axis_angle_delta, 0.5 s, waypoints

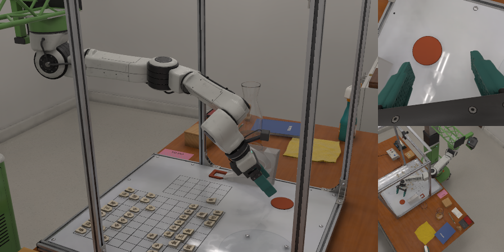R 310 -752 842, 30 -54 -79, -87 -50 1, 82. Camera -813 -1090 1497, 82 43 -38, 45 -89 -2

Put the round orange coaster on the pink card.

position: 6.0 -3.8 -6.2; rotation: 0.24 -0.02 -0.97 1.9
